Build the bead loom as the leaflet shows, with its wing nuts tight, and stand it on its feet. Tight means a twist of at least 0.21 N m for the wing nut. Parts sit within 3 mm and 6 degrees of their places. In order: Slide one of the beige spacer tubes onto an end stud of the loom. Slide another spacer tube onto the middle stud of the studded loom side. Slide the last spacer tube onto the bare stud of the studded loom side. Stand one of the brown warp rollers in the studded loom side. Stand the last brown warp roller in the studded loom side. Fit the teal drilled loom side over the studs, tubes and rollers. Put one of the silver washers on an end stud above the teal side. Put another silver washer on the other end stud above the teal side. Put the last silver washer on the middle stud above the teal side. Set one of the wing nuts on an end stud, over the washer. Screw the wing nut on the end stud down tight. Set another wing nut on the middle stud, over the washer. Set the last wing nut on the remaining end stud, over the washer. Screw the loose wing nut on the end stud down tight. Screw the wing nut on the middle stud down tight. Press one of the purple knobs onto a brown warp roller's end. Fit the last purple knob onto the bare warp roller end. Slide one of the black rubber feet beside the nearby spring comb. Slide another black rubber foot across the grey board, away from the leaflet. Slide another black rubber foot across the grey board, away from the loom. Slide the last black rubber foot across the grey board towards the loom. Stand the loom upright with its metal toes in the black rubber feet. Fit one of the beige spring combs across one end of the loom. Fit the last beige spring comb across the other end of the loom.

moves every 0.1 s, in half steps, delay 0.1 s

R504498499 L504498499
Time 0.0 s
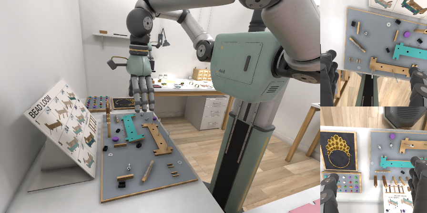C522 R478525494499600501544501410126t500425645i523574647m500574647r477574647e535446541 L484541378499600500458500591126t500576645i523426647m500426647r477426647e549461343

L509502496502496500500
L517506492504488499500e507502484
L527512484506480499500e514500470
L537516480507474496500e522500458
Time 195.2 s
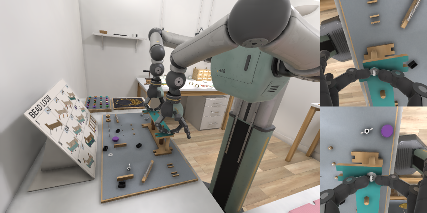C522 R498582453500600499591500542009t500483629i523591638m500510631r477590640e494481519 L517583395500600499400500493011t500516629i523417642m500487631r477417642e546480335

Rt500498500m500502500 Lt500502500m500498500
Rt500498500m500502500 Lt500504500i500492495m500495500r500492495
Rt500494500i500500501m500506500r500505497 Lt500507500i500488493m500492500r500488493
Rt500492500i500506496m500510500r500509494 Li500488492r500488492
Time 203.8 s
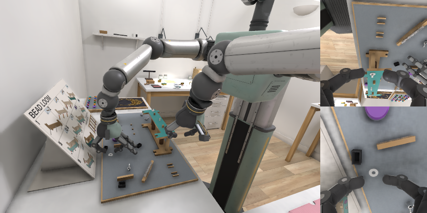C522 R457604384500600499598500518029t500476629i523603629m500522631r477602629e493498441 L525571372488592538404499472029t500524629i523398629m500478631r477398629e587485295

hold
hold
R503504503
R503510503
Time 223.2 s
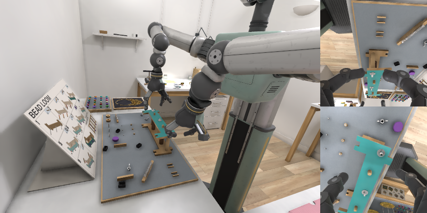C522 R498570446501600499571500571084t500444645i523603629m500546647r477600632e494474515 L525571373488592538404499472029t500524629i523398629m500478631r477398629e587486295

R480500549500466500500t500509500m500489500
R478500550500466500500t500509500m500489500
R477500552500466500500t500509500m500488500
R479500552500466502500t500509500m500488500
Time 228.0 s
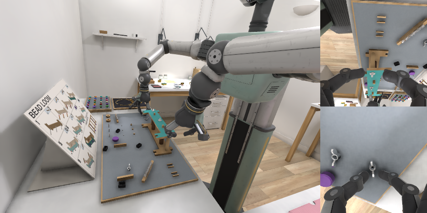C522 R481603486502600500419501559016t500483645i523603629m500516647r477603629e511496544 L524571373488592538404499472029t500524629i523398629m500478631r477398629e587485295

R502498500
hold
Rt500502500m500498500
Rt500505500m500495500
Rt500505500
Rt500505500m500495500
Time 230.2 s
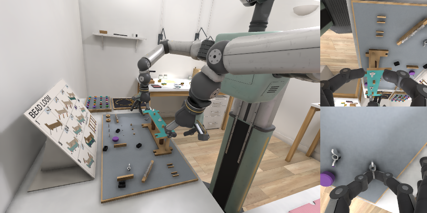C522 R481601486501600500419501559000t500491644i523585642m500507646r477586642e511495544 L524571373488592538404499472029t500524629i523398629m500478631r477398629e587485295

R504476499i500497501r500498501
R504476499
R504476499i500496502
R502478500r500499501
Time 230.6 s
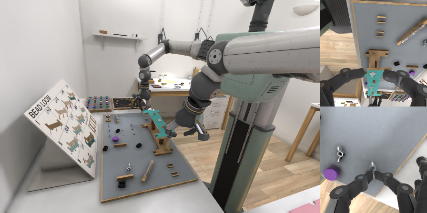C522 R482596486501600500419501559000t500491644i523581643m500507646r477584643e513495546 L525571373488592538404499472029t500524629i523398629m500478631r477398629e587485295

R500482502
R500488500
Rr500502498
Rr500504497
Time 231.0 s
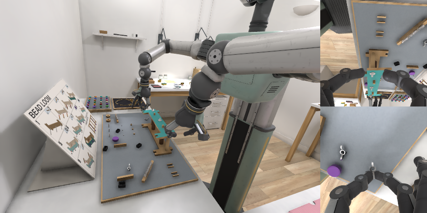C522 R481594486501600500419501559000t500491644i523578645m500507646r477584643e513494546 L524571373488592538404499472029t500524629i523398629m500478631r477398629e587485295

Rr500503498
Rr500498501
hold
R504490499
R503484497
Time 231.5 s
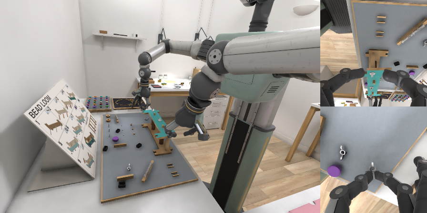C522 R481594486502600500419501559000t500491644i523578645m500507646r477584643e513494546 L524571373488592538404499472029t500524629i523398629m500478631r477398629e587485295

R505474495r500498501
R507466492
R508460490
R510458490
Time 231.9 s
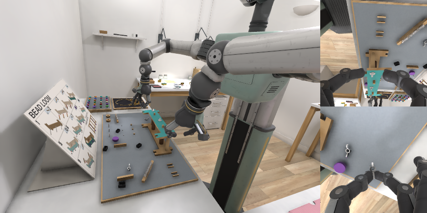C522 R482587485501600500419501559000t500491644i523578645m500507646r477582644e514493547 L524571373488592538404499472029t500524629i523398629m500478631r477398629e587485295

R511458485502500502500
R514460481503498503500
R517464476503498503500
R521466475503500503500
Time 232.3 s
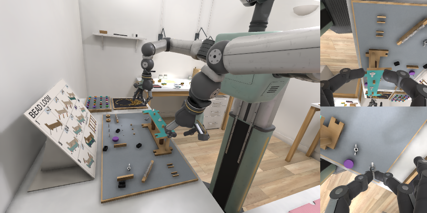C522 R485579481499600501419499558000t500491644i523578645m500507646r477582644e512491545 L524571373488592538404499472029t500524629i523398629m500478631r477398629e587485295

R523468473503500505500e481472478
R522470471505498505500e476464473
R522474469505498503500e473468469
R524480468502500502500e476472466
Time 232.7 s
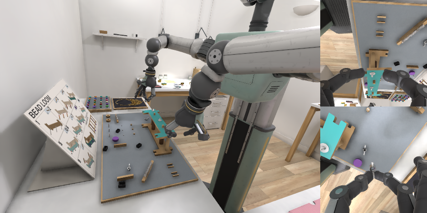C522 R488573475496600504418494557000t500491644i523578645m500507646r477582644e509486542 L525571373488592538404499472029t500524629i523398629m500478631r477398629e587485295

R523484464502500502500e474466465
R523490464e475464460
R524492462e475468460
R524494462
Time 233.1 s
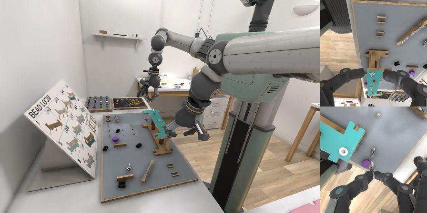C522 R493570467495600505418493557000t500491644i523578645m500507646r477582644e503478532 L525571373488592538404499472029t500524629i523398629m500478631r477398629e587486295

R524498462
R525500464
R521502467
R518504471
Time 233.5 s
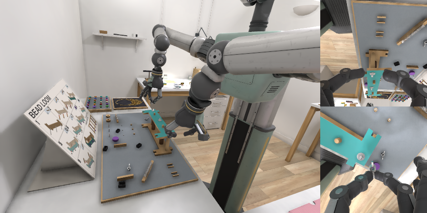C522 R498571459495600506418493557000t500491644i523578645m500507646r477582644e498475524 L525571372488592538404499472029t500524629i523398629m500478631r477398629e587485295

R516506478
R511508485
R508510488
R505510493498500502500
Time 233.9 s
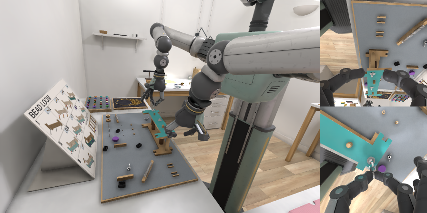C522 R500573455495600505418493557000t500491644i523578645m500507646r477582644e495475519 L525571372488592538404499472029t500524629i523398629m500478631r477398629e587485295

R503508495
R502504500
hold
hold
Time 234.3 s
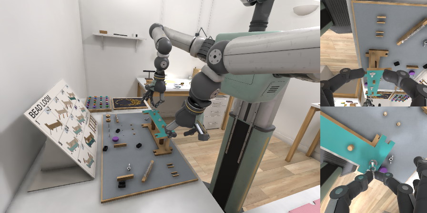C522 R500574454494600505418492557000t500491644i523578645m500507646r477582644e495475518 L525571372488592538404499472029t500524629i523398629m500478631r477398629e587485295

hold
R502500500
R502502500
R500504500
R500502502
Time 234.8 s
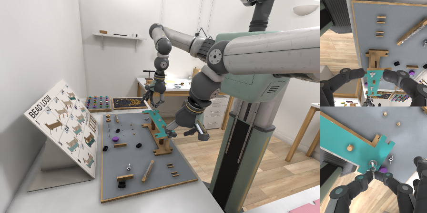C522 R500574454494600505418492557000t500491644i523578645m500507646r477582644e495475518 L525571372488592538404499472029t500524629i523398629m500478631r477398629e587485295

R502500502
hold
hold
R502500500
hold
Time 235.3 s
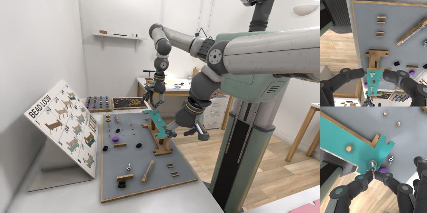C522 R500575454494600505418492557000t500491644i523578645m500507646r477582644e495476518 L525571372488592538404499472029t500524629i523398629m500478631r477398629e587485295

R502502500
R502502502
R502502502
hold
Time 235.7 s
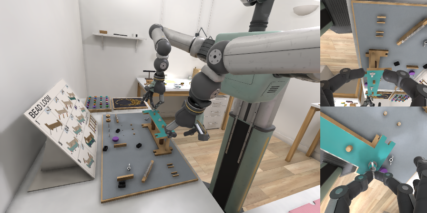C522 R500576454494600505418492557000t500491644i523578645m500507646r477582644e494476518 L525571372488592538404499472029t500524629i523398629m500478631r477398629e587485295

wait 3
R502500502
hold
R502502502
hold
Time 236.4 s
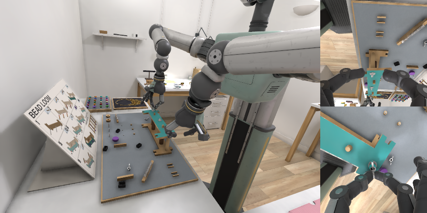C522 R500576455494600505418492557000t500491644i523578645m500507646r477582644e494477518 L525571372488592538404499472029t500524629i523398629m500478631r477398629e587485295

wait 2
R502498500
hold
R502500500
R502502500
R502502500
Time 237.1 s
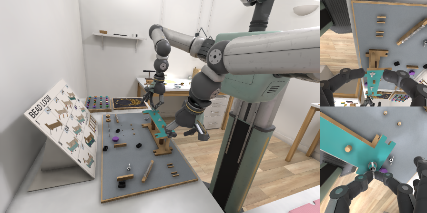C522 R500577455494600505418492557000t500491644i523578645m500507646r477582644e494477518 L525571372488592538404499472029t500524629i523398629m500478631r477398629e587485295

hold
R502500500
hold
hold
hold
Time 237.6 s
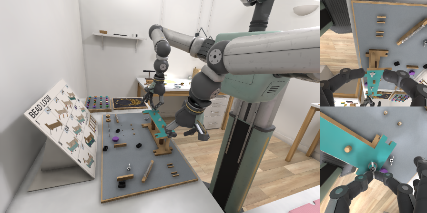C522 R500577455494600505418492557000t500491644i523578645m500507646r477582644e494477518 L525571373488592538404499472029t500524629i523398629m500478631r477398629e587485295

hold
R502498500
R502500500
Re498494492
R502500500
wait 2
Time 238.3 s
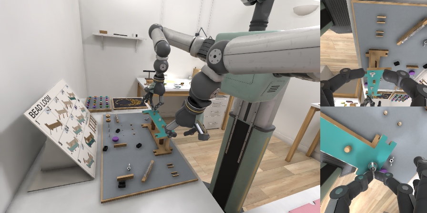C522 R500577455494600505418492557000t500492644i523578645m500507646r477582644e494476517 L525571373488592538404499472029t500524629i523398629m500478631r477398629e587485295

hold
R504500499500516500500
R503500497500532500500
R505500497500538500500
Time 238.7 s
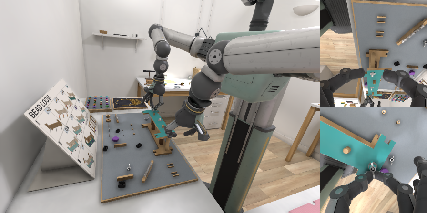C522 R500577454495600506425492566000t500492644i523578645m500507646r477582644e494476516 L525571373488592538404499472029t500524629i523398629m500478631r477398629e587485295

R505498497500538500500
R503498495500540500500
R503500495500538500500
R503498495500538500500
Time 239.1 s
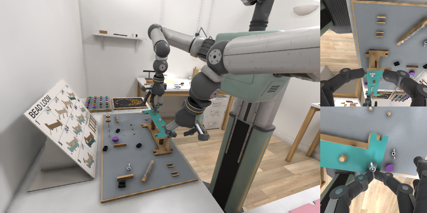C522 R500577454497600507445492583000t500492644i523578645m500507646r477582644e493477515 L525571373488592538404499472029t500524629i523398629m500478631r477398629e587485295

R503498497500536500500e497494488
R503498497500522500500e498494490
Re499498494
hold
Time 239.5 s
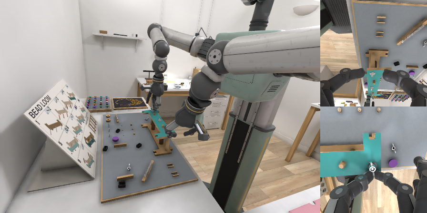C522 R500577453498600508463492592000t500492644i523578645m500507646r477582644e492476514 L524571372488592538404499472029t500524629i523398629m500478631r477398629e587485295

R502498500500500500500
hold
Lt500505506i500504503m500494506r500504503
Lt500519515i500513510m500478515r500513510
Lt500538517i500522515m500460516r500522515
Lt500542511i500524514m500456509r500524514
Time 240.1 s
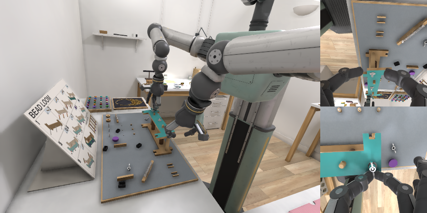C522 R500577453498600508463492592000t500492644i523578645m500507646r477582644e492476513 L525571373488592538404499472052t500534639i523405635m500465642r477405635e587485295

Lt500532503
Lt500520497m500485498
Lt500510498
hold
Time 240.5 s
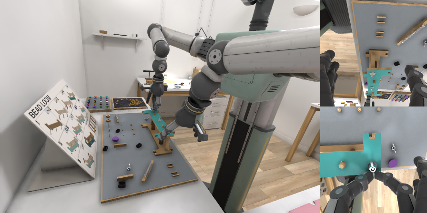C522 R500577453498600508463492592000t500492644i523578645m500507646r477582644e492476513 L525571373488592538404499472126t500572646i523425646m500427647r477425646e587485295

L502498502t500498500i500503501m500501500r500503501
L498498511498500498500t500492500i500506501m500505500r500506501
L495498522493500495500t500489499i500509500m500509500r500509500
L487500534488500492500t500490499i500511500m500510500r500511500
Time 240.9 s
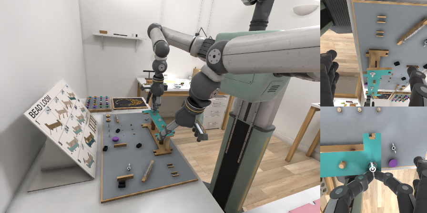C522 R500577453498600508463492592000t500492644i523578645m500507646r477582644e492476514 L524571373488592538404499472125t500571646i523428647m500428647r477428647e585485296

L482500547484500491500t500492499i500511499m500510499r500511499
L479500556479498490500t500493500i500510500m500510500r500510500
L480500560477498489500t500494500i500510500m500511500r500510500
L479498562479500488500t500495500i500511500m500511500r500511500
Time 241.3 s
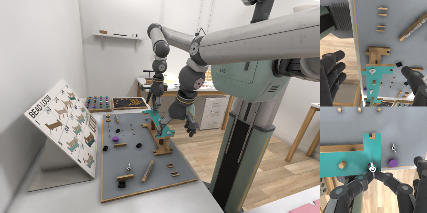C522 R500577453498600508463492592000t500492644i523578645m500507646r477582644e492476513 L520572384495597525404503471099t500560645i523443647m500443647r477443647e564480311

L479498562479500490500t500494500i500512500m500512500r500512500e419474598
L480498560479500490500t500493500i500511500m500511500r500511500
L481500555481500490500t500492500i500505500m500505500r500505500
L481508555486498491500t500491500i500504500m500504500r500504500
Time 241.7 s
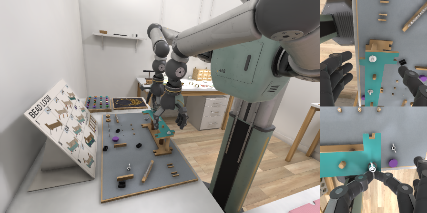C522 R500577453498600508463492592000t500492644i523578645m500507646r477582644e492476513 L515572397504599509405507470080t500554645i523456647m500456647r477456647e548475333

L483516553489498494500t500490500e462494586
L487520544t500500499m500503500e475488571
L488520531498500500500t500495500i500505500m500505500r500505500e484496547
L494522518t500500499i500501500m500501500r500501500
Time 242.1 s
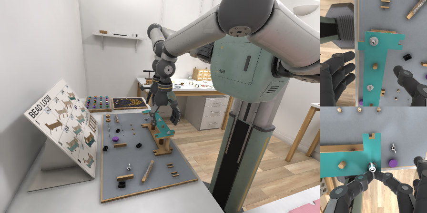C522 R500577453498600508463492592000t500491644i523578645m500507646r477582644e493476513 L512575406508600502405508469070t500546645i523458647m500459647r477458647e543474346

L500526508t500496500m500499500
L502522502t500495500i500501500m500501500r500501500
L504520501t500497500i500499500m500499500r500499500
L504516501t500499500m500499500
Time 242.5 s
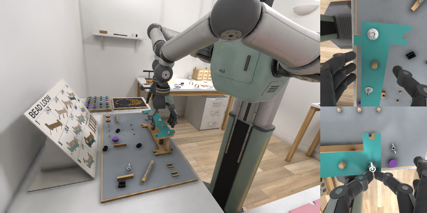C522 R500577453498600508463492592000t500491644i523578645m500507646r477582644e492476513 L511581409508600502405508469065t500543645i523460647m500460647r477460647e540477349

L504510499
L502504500
hold
hold
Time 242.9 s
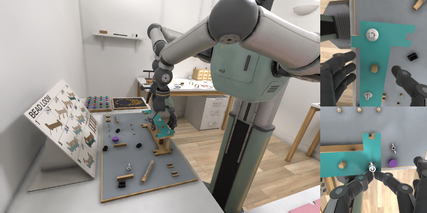C522 R500577453498600508463492592000t500491644i523578645m500507646r477582644e492476513 L511583409508600502405508469065t500543645i523460647m500460647r477460647e540478349

hold
hold
L503498497
L505498495
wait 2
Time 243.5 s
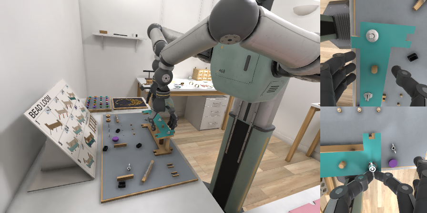C522 R500577453498600508463492592000t500491644i523578645m500507646r477582644e492476513 L511583409508600502405508469066t500543645i523460647m500459647r477460647e540478349

hold
hold
L504500499
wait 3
Lt500497500i500503500m500503500r500503500
Lt500495500i500505500m500505500r500505500
hold
Lt500495500i500505500m500505500r500505500
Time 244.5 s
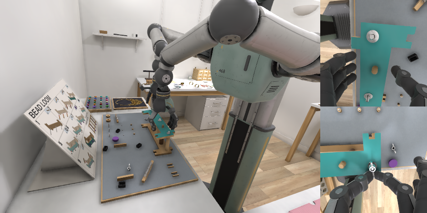C522 R500577453498600508463492592000t500491644i523578645m500507646r477582644e492476513 L511583409508600502405508469060t500540645i523462647m500462647r477462647e540479349

Lt500495500i500505500m500505500r500505500
Lt500495500i500505500m500505500r500505500
Lt500495500i500505500m500505500r500505500
Lt500495500i500505500m500505500r500505500
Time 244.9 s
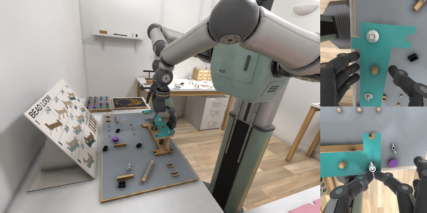C522 R500577453498600508463492592000t500491644i523578645m500507646r477582644e492476513 L511583409508600502405508469050t500535645i523468647m500468647r477468647e540479349

Lt500495500i500505500m500505500r500505500
Lt500499500i500501500m500501500r500501500
Lt500493498i500503499m500503499r500503499
Lt500487496i500506498m500506498r500506498
Lt500483495i500509498m500509498r500509498
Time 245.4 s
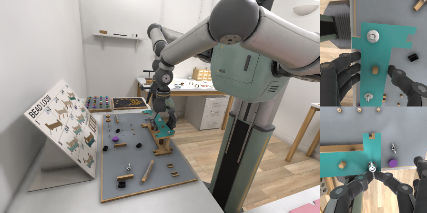C522 R500577453498600508463492592000t500491644i523578645m500507646r477582644e492476513 L511583409508600502405508469045t500532645i523470647m500470647r477470647e540479349

hold
Lt500484496i500510498m500510498r500510498
hold
hold
L504498501498500502500
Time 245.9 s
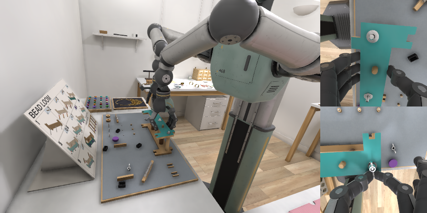C522 R500577453498600508463492592000t500491644i523578645m500507646r477582644e492476513 L511583409508600502405508469043t500531644i523471646m500471646r477470647e540479349

L504498501497500507500
L504498501498500509500
L504498499498500509500
L504498499497500507500
